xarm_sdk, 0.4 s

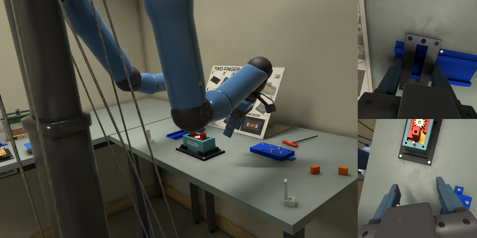R 408 -130 909, -10 43 -90, 97 23 0, 70. L 576 209 825, 0 0 -100, -98 18 0, 57. Base. Camera -410 -699 1238, 68 68 -27, 68 -72 -10
right.set_servo_cartesian([407.9, -130.2, 909.5, -179.9, -26.1, 103.2])
right.set_gripper_position(637)
left.set_servo_cartesian([576.1, 209.1, 824.8, 179.9, 0.0, -100.2])
left.set_gripper_position(519)
base.move(0.0, 0.0, 0.0)

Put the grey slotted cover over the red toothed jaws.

right.set_servo_cartesian([407.8, -130.3, 909.5, -179.9, -26.1, 103.2])
left.set_servo_cartesian([568.2, 201.5, 865.5, 180.0, 0.0, -100.1])
left.set_gripper_position(448)
